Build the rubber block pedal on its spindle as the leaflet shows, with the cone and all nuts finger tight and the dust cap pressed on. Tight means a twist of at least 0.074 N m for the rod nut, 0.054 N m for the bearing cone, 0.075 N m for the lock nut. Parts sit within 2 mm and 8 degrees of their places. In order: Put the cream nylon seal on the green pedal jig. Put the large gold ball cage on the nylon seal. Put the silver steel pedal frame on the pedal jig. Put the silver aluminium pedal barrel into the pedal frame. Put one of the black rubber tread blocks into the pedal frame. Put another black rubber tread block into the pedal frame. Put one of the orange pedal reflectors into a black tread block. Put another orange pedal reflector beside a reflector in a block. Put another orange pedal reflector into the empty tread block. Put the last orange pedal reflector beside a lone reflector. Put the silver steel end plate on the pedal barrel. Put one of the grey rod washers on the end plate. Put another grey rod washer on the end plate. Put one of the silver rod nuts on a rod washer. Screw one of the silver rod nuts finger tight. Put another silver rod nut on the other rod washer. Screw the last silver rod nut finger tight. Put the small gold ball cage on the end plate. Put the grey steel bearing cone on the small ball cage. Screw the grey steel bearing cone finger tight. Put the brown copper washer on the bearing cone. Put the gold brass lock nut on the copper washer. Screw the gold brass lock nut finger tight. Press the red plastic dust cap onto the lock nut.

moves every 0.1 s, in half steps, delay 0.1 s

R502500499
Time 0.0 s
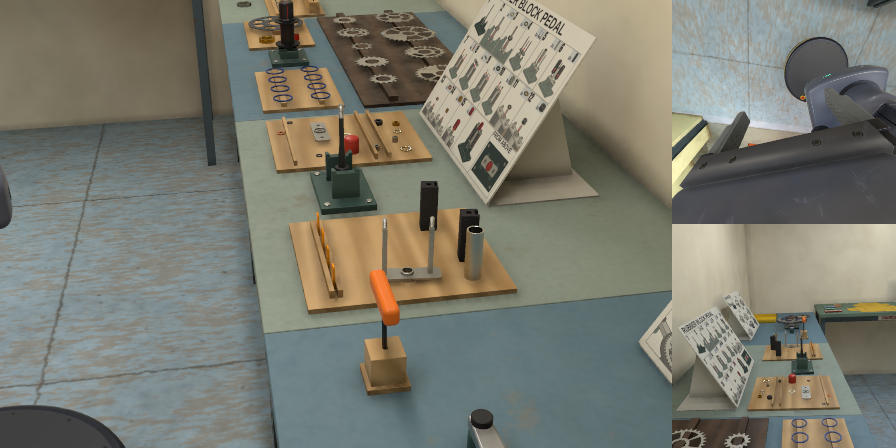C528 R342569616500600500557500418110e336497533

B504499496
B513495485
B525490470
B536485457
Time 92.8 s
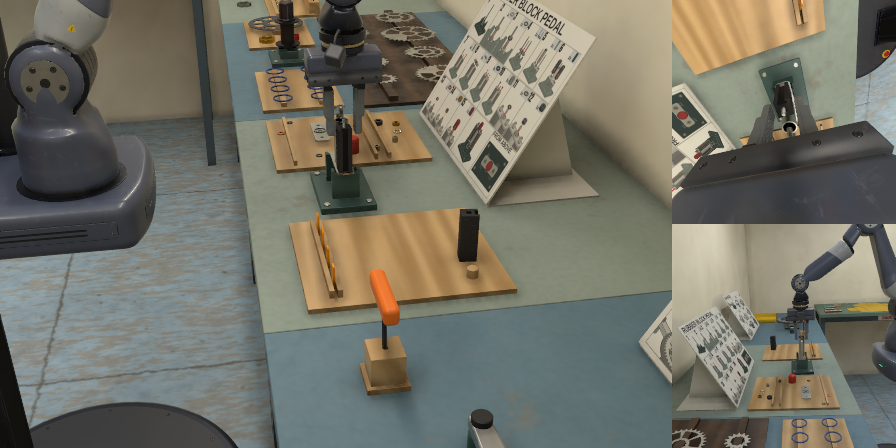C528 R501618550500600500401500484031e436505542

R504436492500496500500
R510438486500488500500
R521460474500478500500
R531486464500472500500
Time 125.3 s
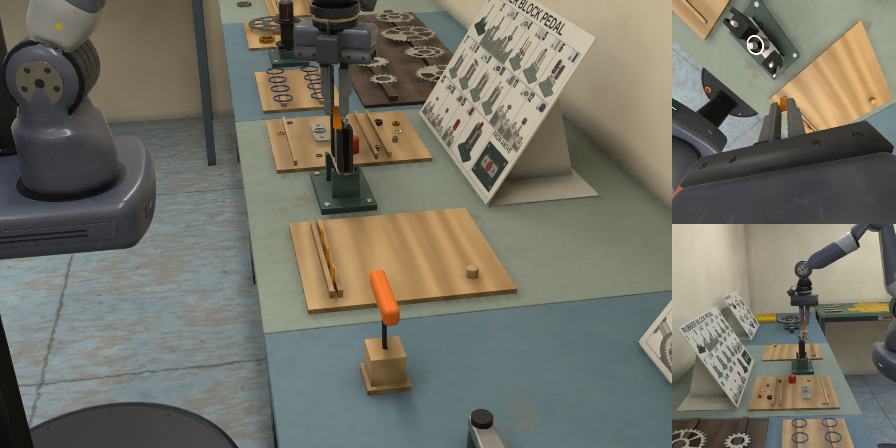C528 R499605537500600499597500477011e427502537

R508482516501468502500
R507484517502468499500
R505490518502472499500
R505500518500476500500
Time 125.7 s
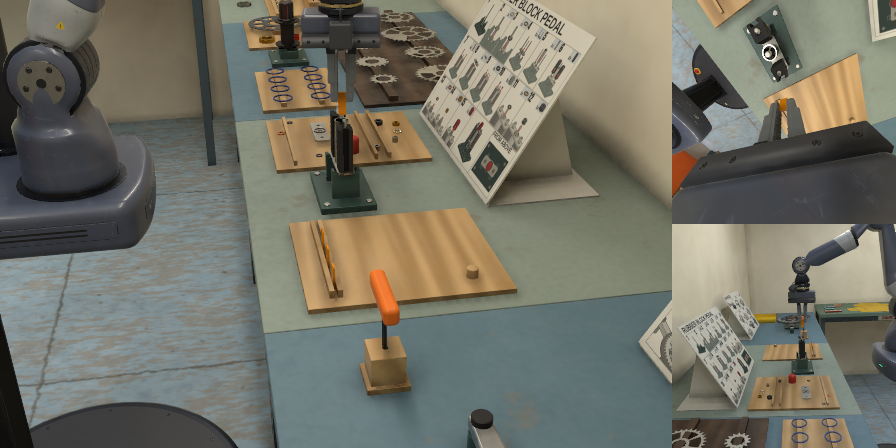C528 R500602541500600500600500501011e427502538

R506512520500480500500
R506518523500486500500
R502518518500492500500
R499514510
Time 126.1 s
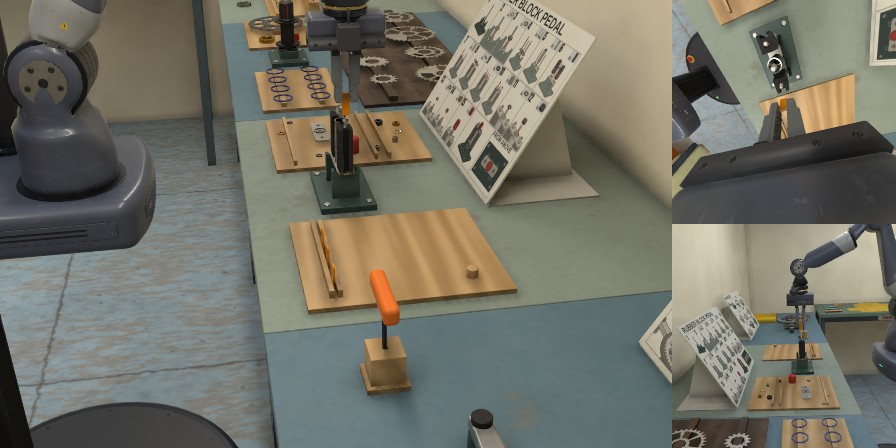C528 R502604546500600500599500514011e429502539

R498510504502498499500
R498508501
R497506499
R497506499
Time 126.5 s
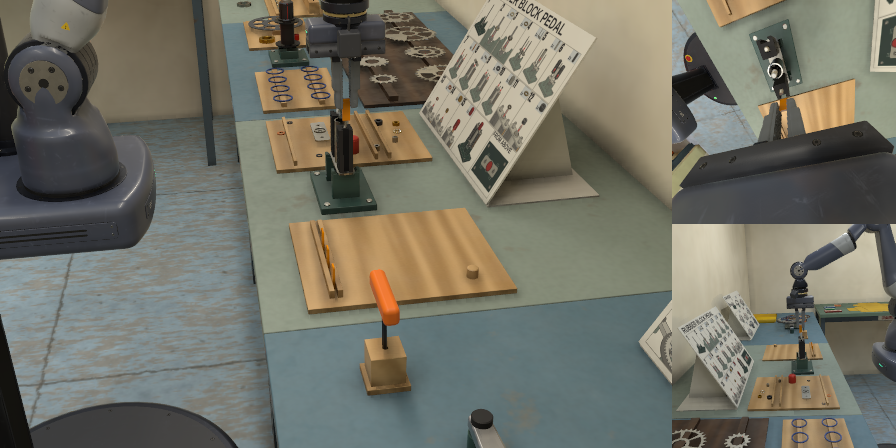C528 R502607547500600500599500515011e430503540

R497506499
R499508498
R499506498
hold
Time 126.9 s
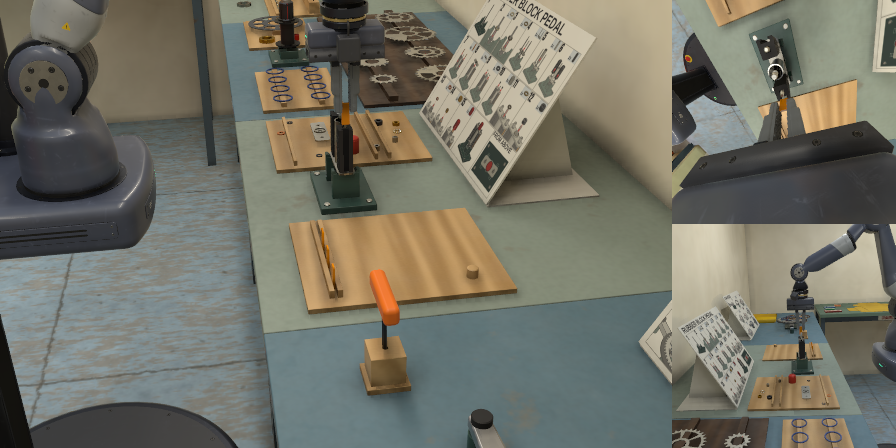C528 R501609547500600500599500515011e431503540

R499500498
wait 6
R497502499
R497504499
R497506499
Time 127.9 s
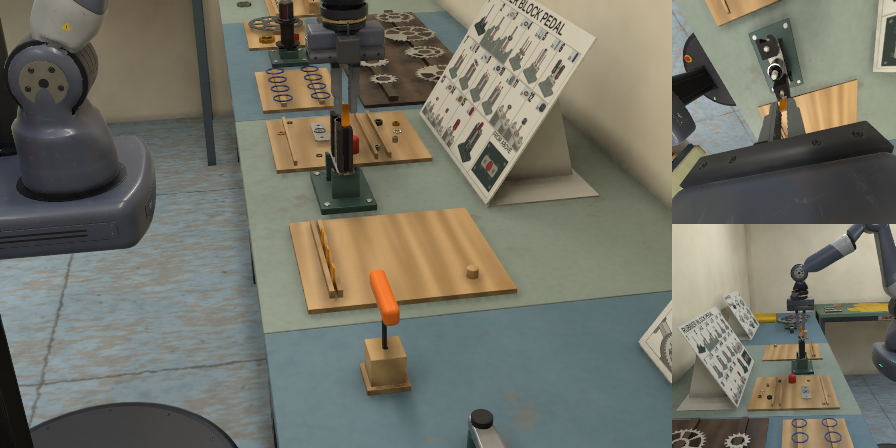C528 R501609547500600500599500515011e431503540

R499506498
R499504498
R499504498
hold
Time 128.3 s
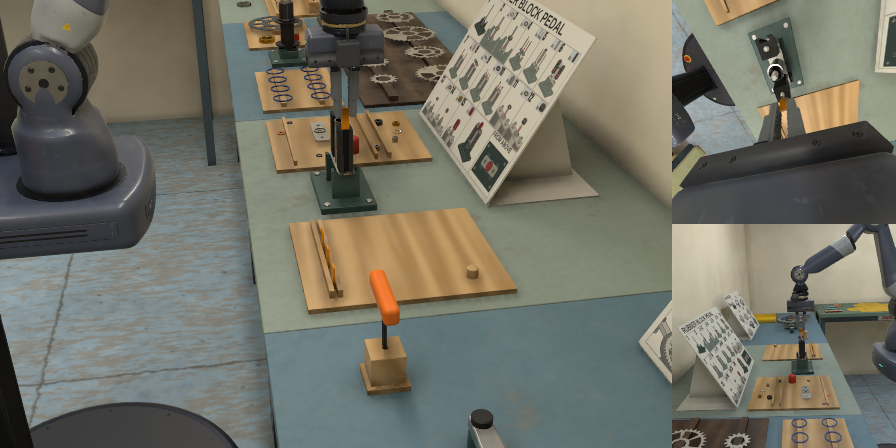C528 R501610547500600500599500515011e432504540

R500502500
hold
hold
hold
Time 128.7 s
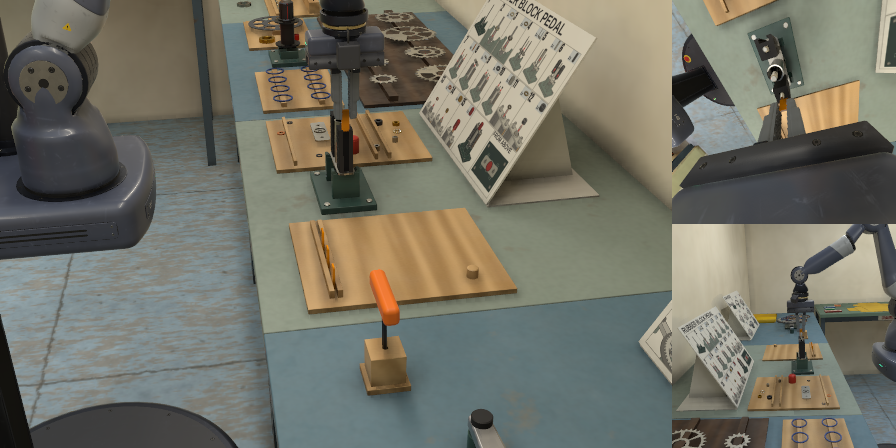C528 R501611547500600500599500515011e432504540

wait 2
R497502499
hold
R497504499
R499504498
R499504498
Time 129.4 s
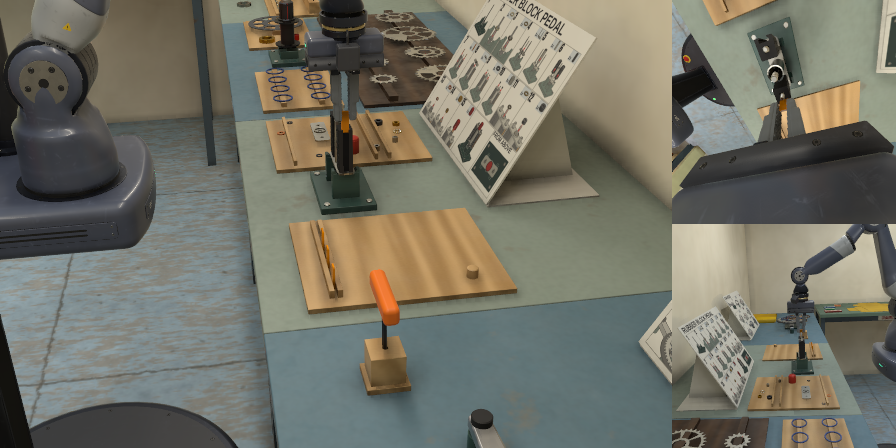C528 R501612547500600500599500515011e433504540

R500504500
hold
R500502500
hold
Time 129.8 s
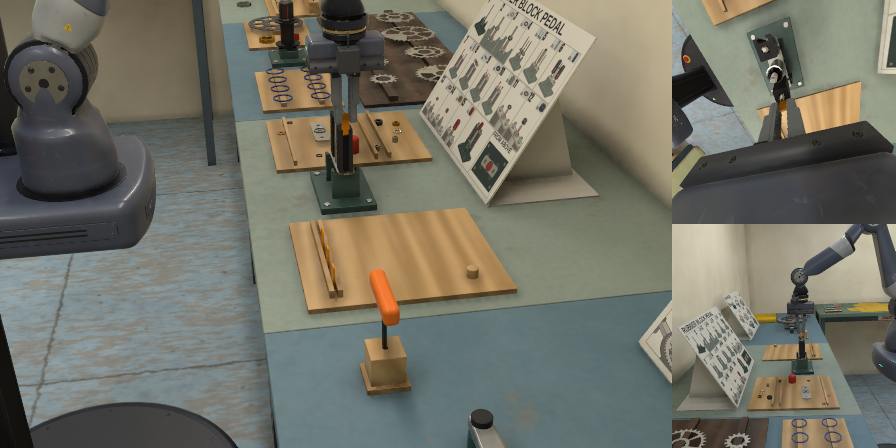C528 R501613547500600500599500515011e433504540

hold
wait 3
R497500499
hold
R498504501
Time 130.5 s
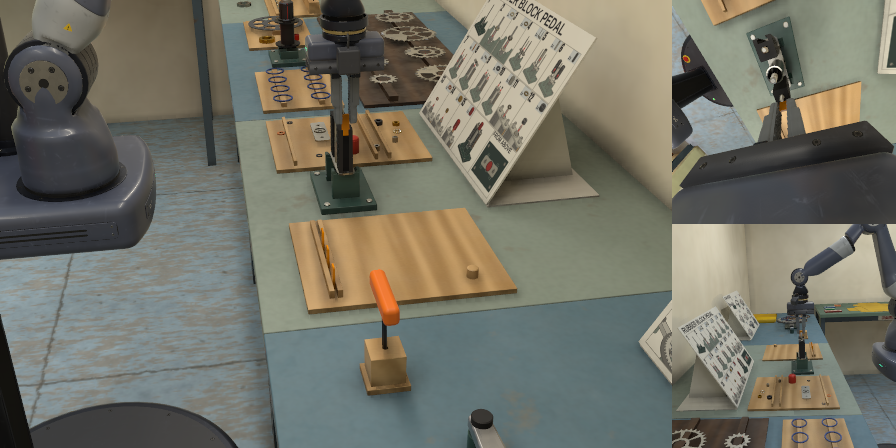C528 R501613547500600500599500515011e433504540

R500506500
R499504498
R499502498
hold
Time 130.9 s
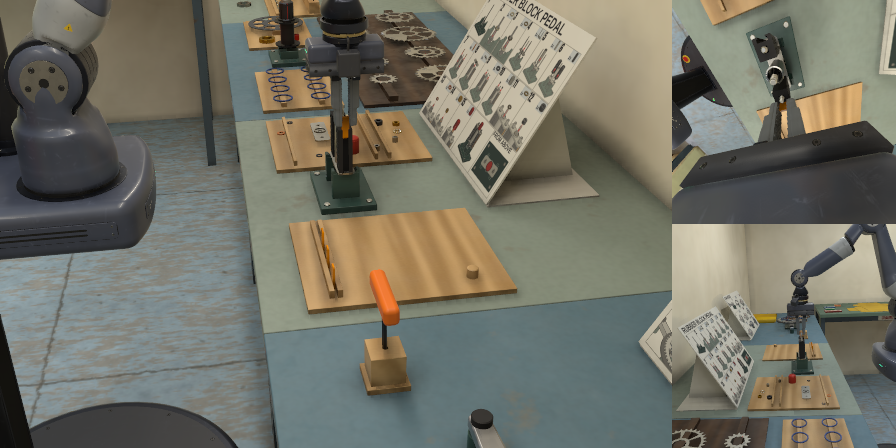C528 R501614547500600500599500515011e434505540

hold
hold
R499500498498500501509
hold
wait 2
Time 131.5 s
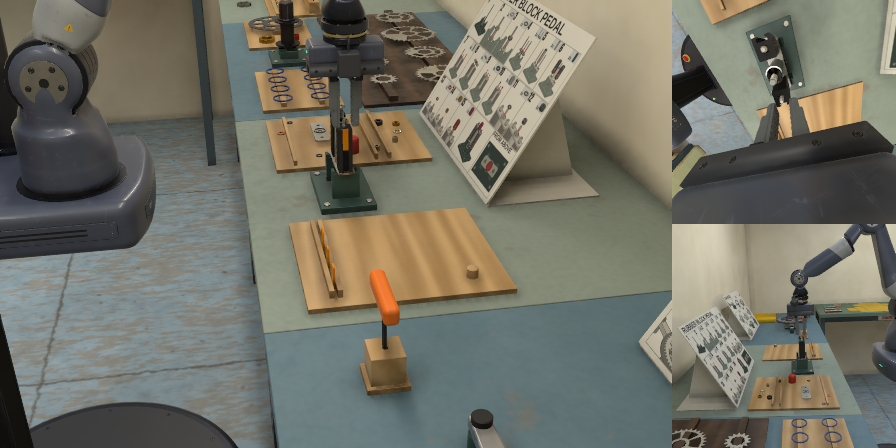C528 R501614547499600500599501515020e434505540

hold
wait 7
R497494499
R497486499
R497474499
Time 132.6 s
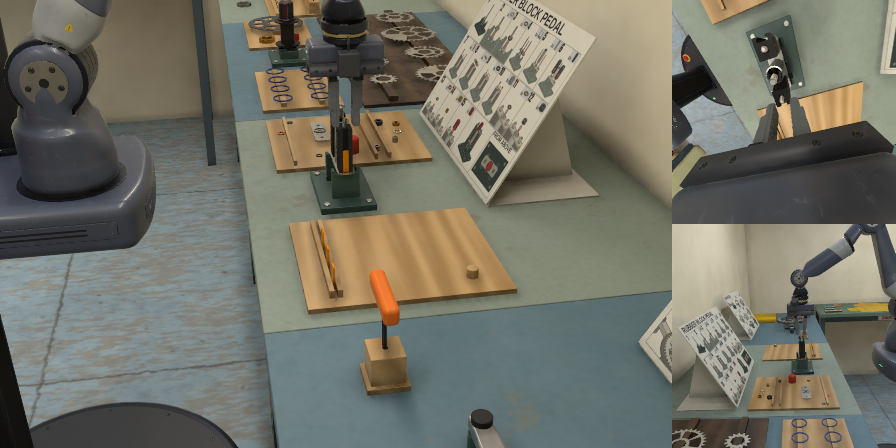C528 R501614547499600500599501515020e434505540

R496464498
R498458494502504499500
R499458488502512499500
R497476481500522500500
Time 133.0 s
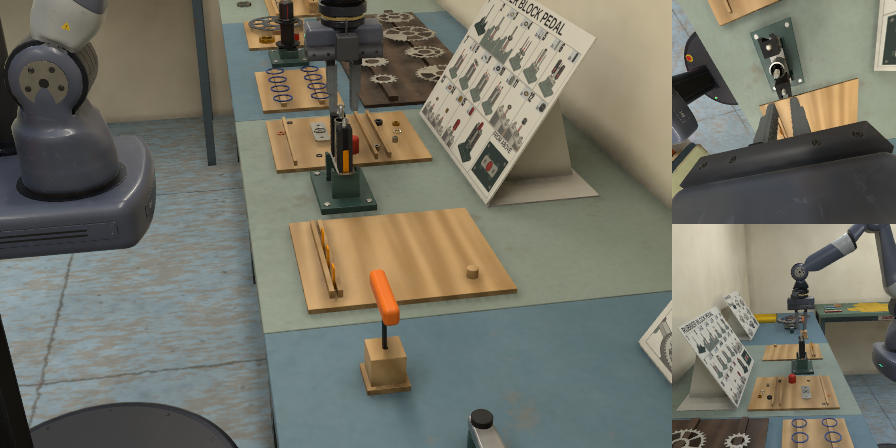C528 R501607546500600500599500514020e430503540

R493496476498528501500
R491508472500532500500
R492512470500534500500
R492514470500532500500
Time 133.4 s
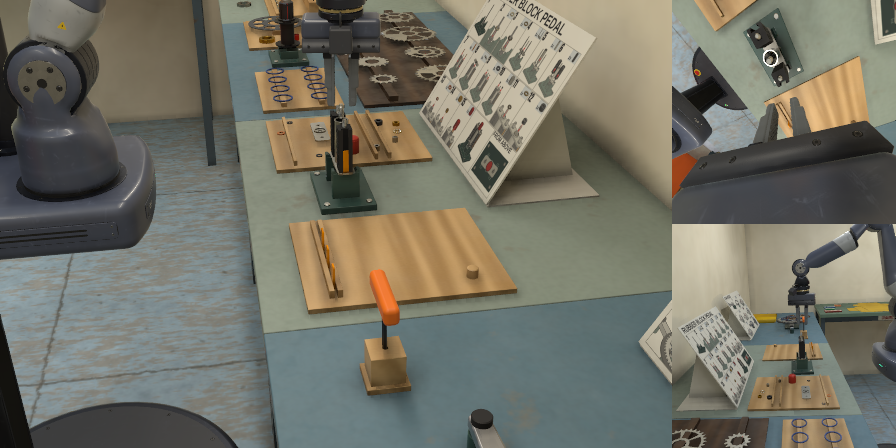C528 R500604542500600500600500498020e428502538

R494514470500532500500
R495514472500534500500
R497514471500534500500
R494512470500532500500
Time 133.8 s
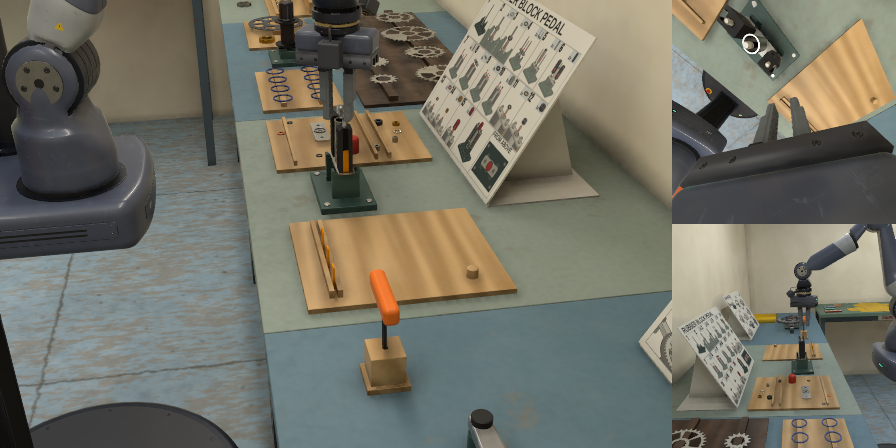C528 R499608535500600500595500469020e429502536

R490514468500532500500
R490516468500532500500
R492516470497532499504
R493516468497532499500
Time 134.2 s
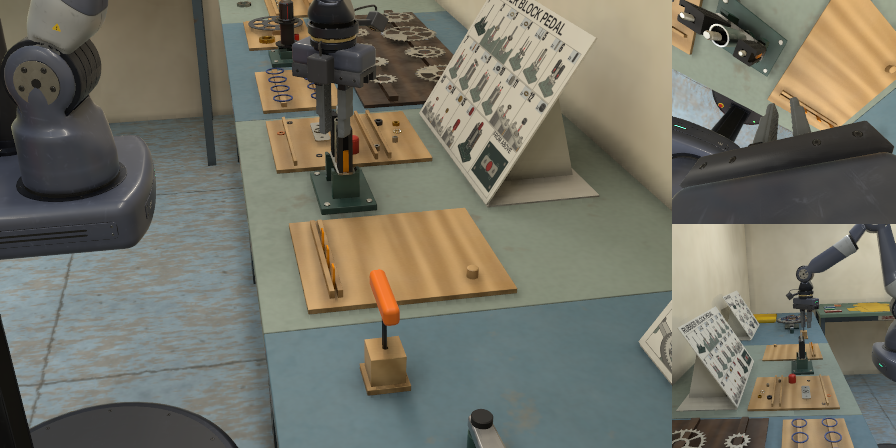C528 R497611528500600501584501446020e429503534

R493514468500534500500
R492514470500534500497
R493512471500532500500
R493512471500532500500
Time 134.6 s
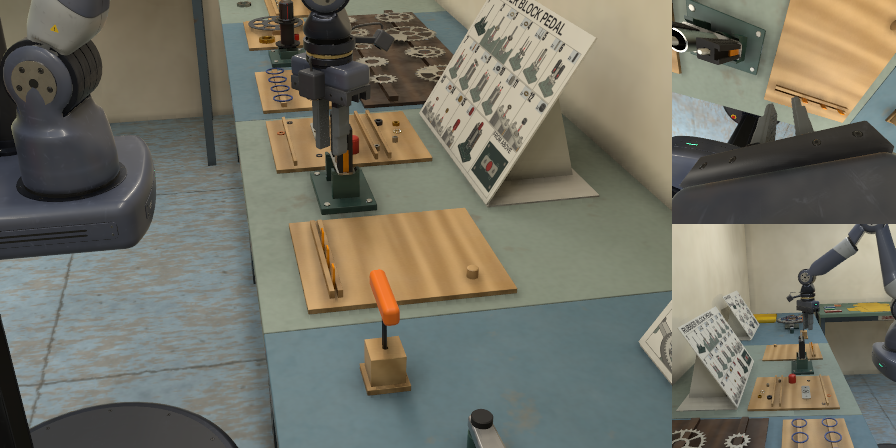C528 R496615522500600500568500427021e431503532

R493512471500532500500
R491514472500532500500
R493516471500532500500
R493514468500532500500
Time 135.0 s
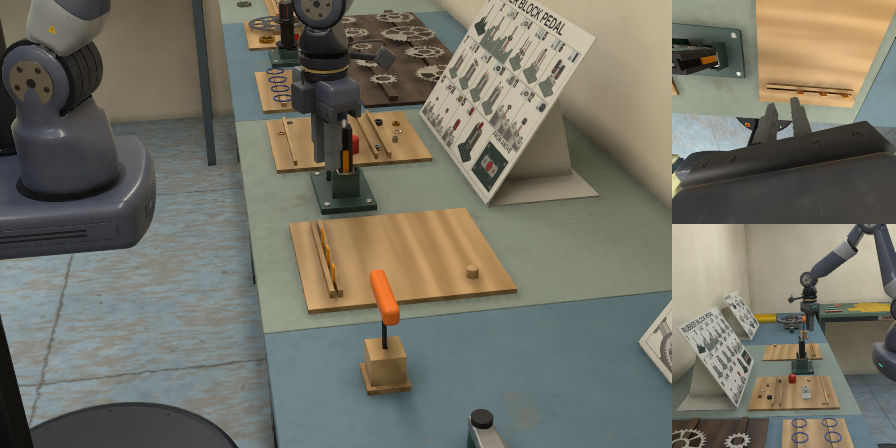C528 R494618515500600500548500412021e432504529

R492516470500532500500
R490524471500532500500
R490536475500530500500
R496548483500520500500
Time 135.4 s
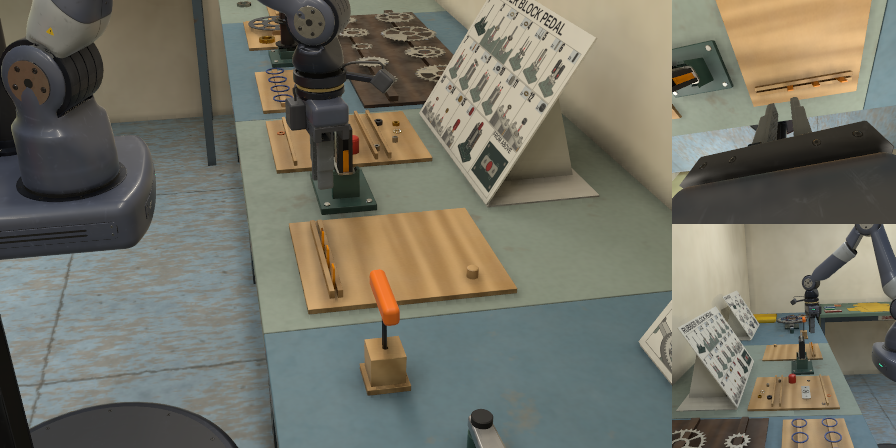C528 R493621510500600501528501404021e434505526

R500558493
R501552497497502499500
R501540497
R500530500
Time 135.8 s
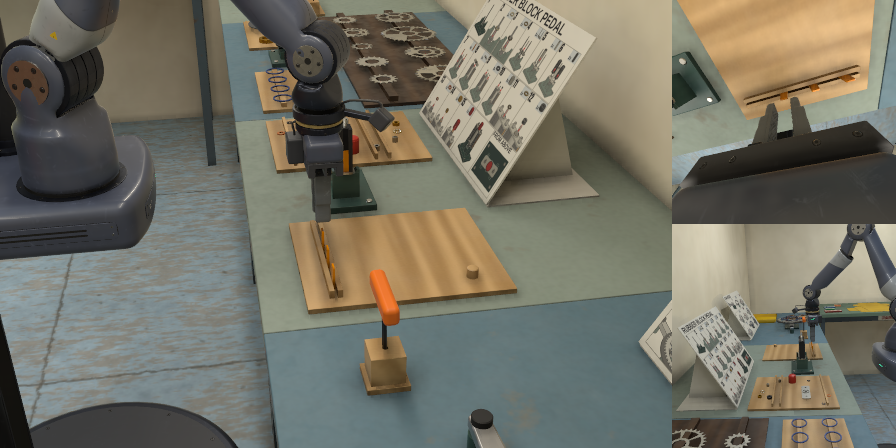C528 R492634506500600500515500401021e441510523

R498524501
R498518501
R500514500
R500510500
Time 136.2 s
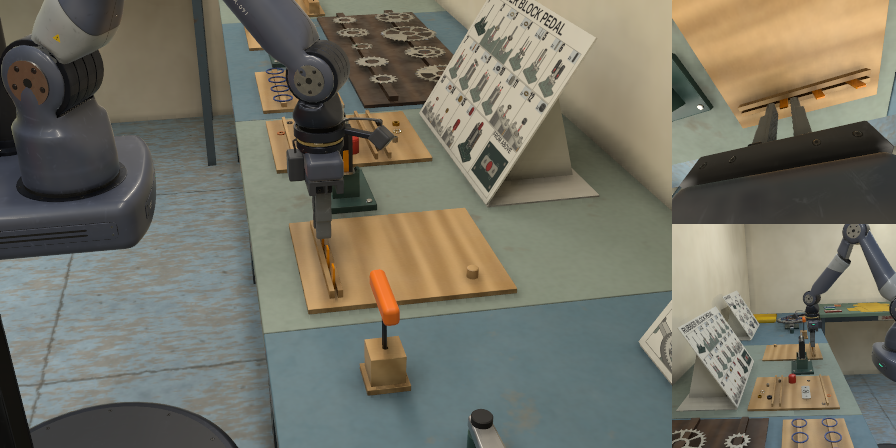C528 R493639507500600500515500401021e445512522

R498506501
hold
hold
hold
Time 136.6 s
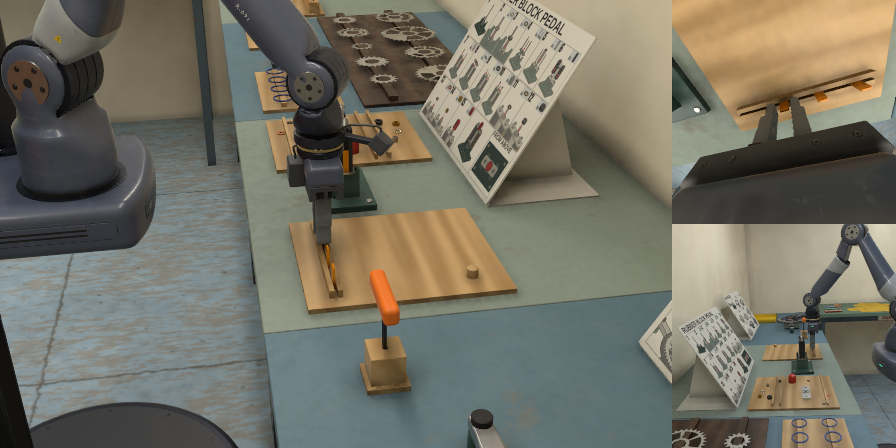C528 R492641507500600500515500401021e446513521

R499498498502500499497
hold
R500500500500500500497
hold
R498500501500500500497
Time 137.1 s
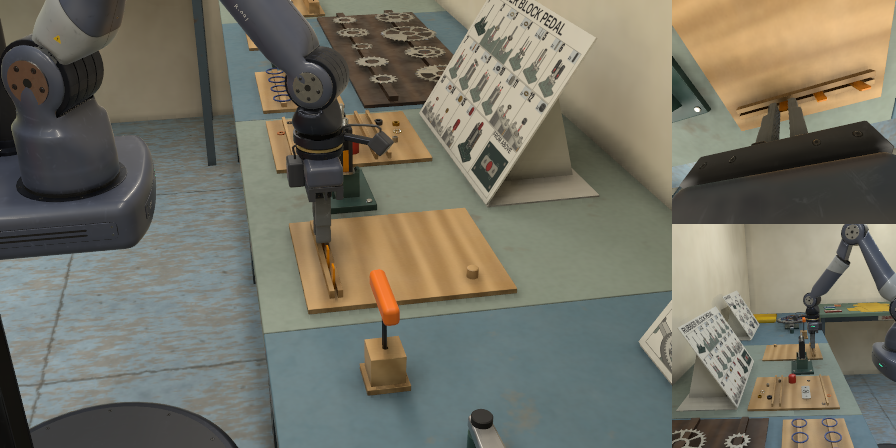C528 R493641507500600500515500401015e446513521

hold
R499498498500500500497
hold
hold
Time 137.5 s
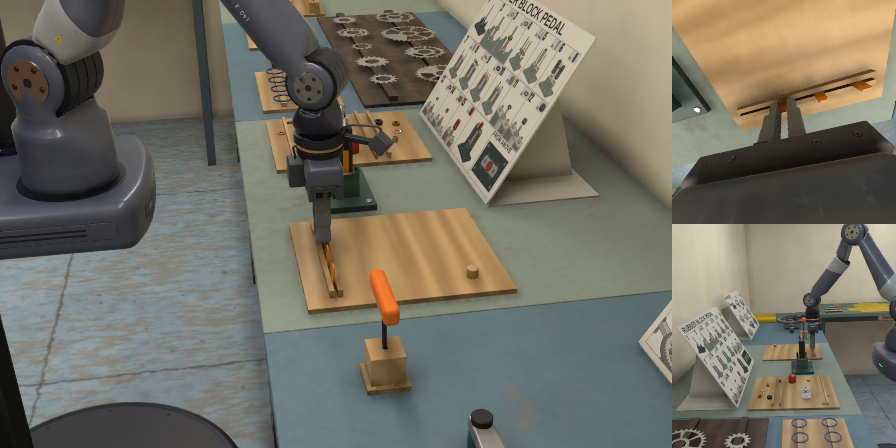C528 R493641507500600500515500401011e446513521

hold
R498500501500500500496
R498500501500500500508
hold
hold
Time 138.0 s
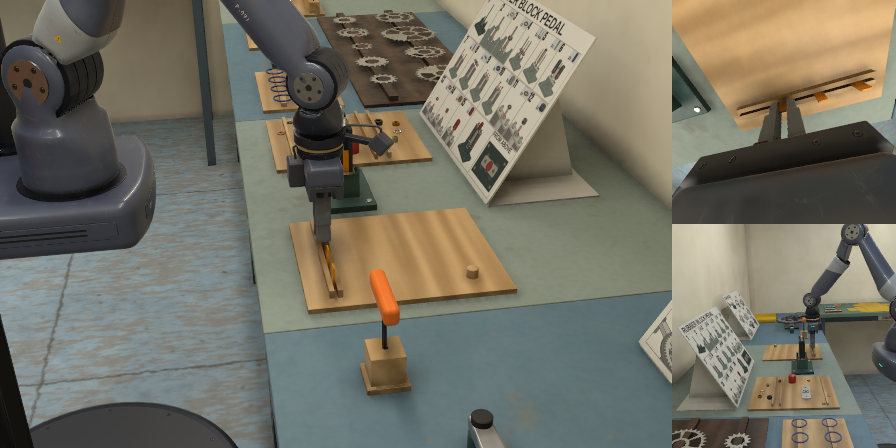C528 R492641507500600500515500401011e446513521

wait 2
R499492498
R499484498
R500474500
R498462501
R498448501500498500500
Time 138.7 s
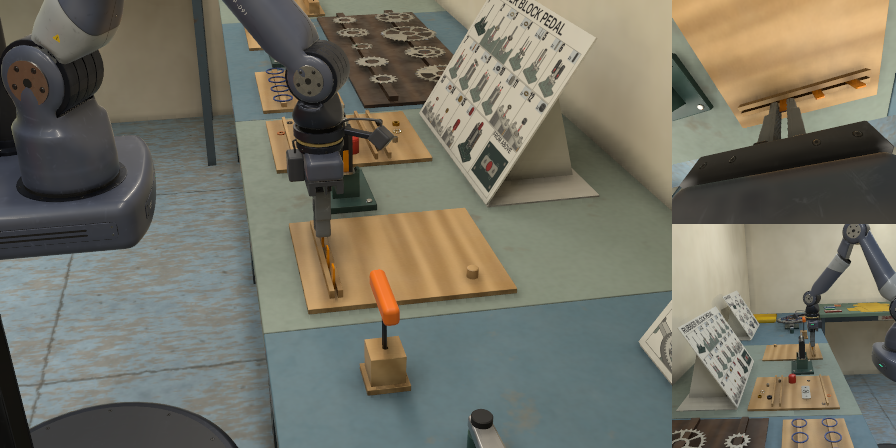C528 R493638507500600500515500401011e444512522

R499442503500494500500
R501446512500484500500
R503456522500474500500
R506466527500468500500
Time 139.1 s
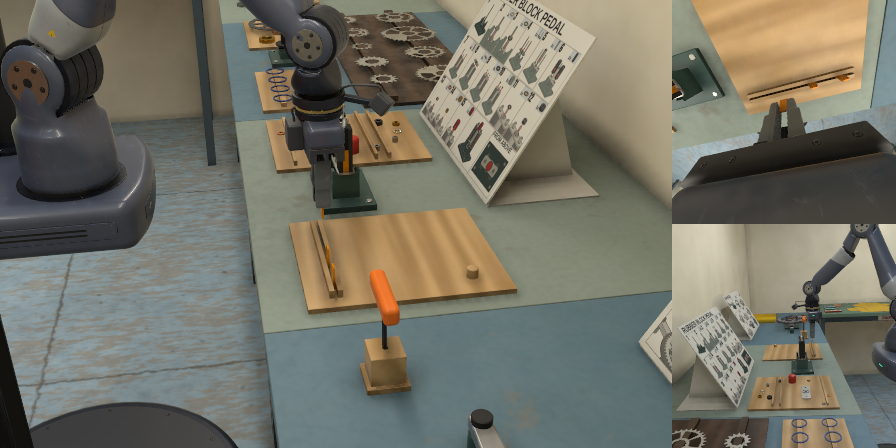C528 R493626508500600500521500402011e437507525

R506478527501466502500
R505480525501466502500
R505480525500466500500
R505480525500468500500
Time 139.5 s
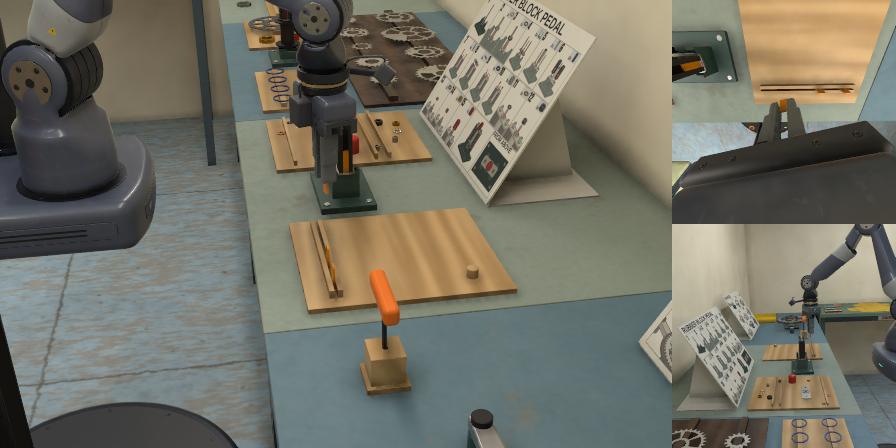C528 R494620514499600500545500411011e434505528

R505478525500468500500
R505478525502466499500
R506480527502466499500
R506482527500468500500
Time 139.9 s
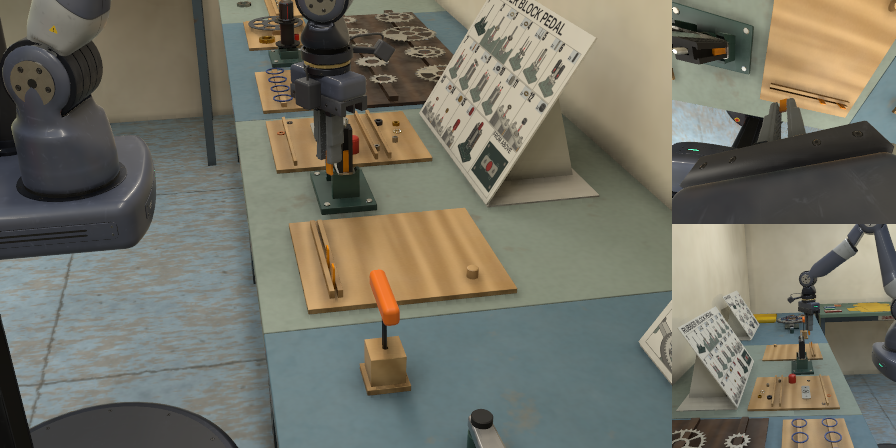C528 R496616519500600500567500425011e431503531

R505480528500468500500
R505478528500468500500
R505478528500466500500
R505480528500466500500
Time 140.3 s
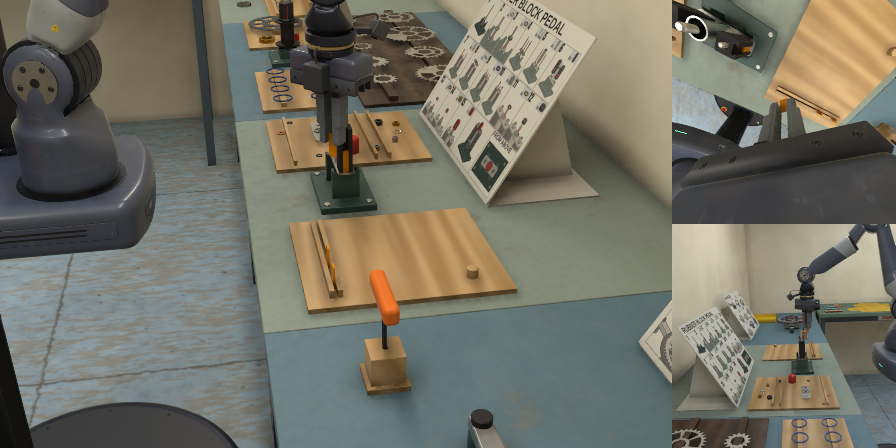C528 R497611526500600500583500444011e429503533

R506480527500466500500
R506478527500468500500
R505478528502468499500
R505480525502468499500
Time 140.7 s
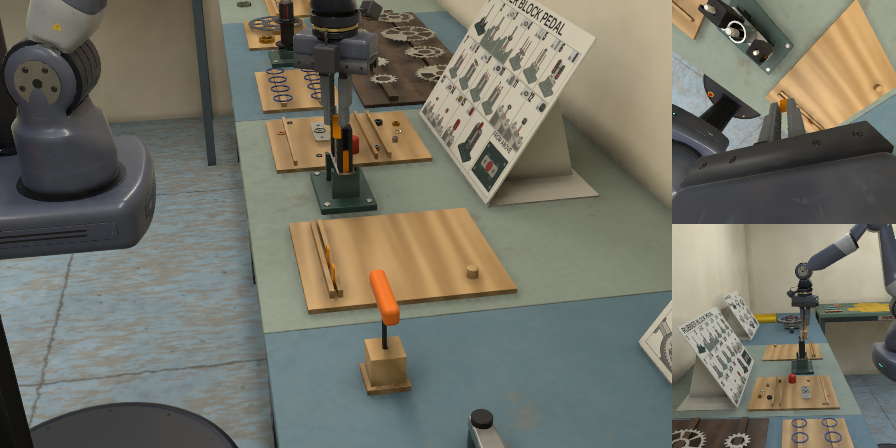C528 R498607532500600499594500467011e428502535

R505480525500466500500
R506482527500466500500
R506484527500468500500
R505492528501472502500
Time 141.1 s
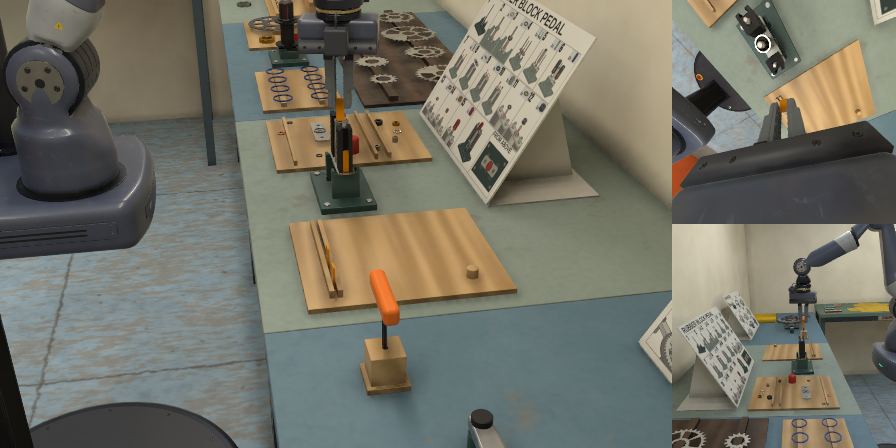C528 R500603538500600500600500493011e427501537

R502504528501476502500
R501516526500482500500
R500522524502486499500
R501520516502492499500
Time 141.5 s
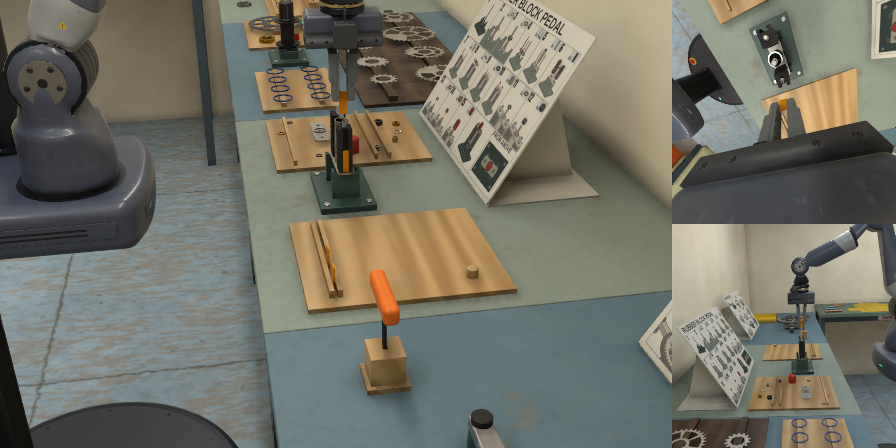C528 R501603544499600500599501511011e428502539

R500514507500496500500
R499510503
R499508503
R500508500
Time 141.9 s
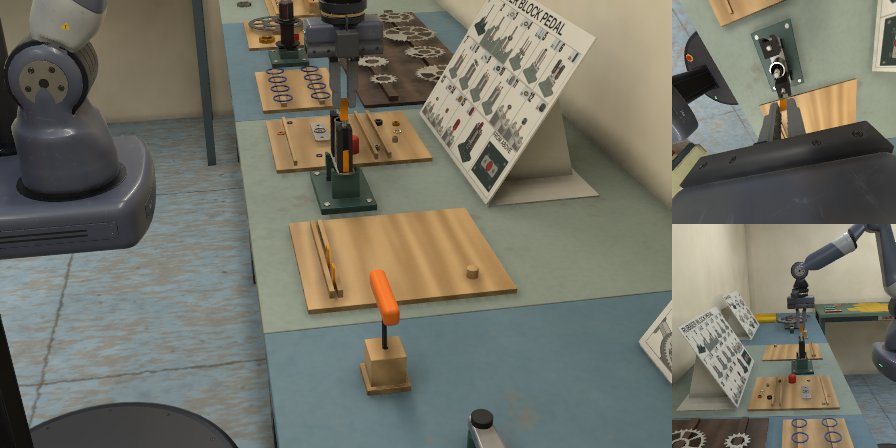C528 R501607547500600500599500516011e430503540

R501508497
R501508497
R500506500
R499504498
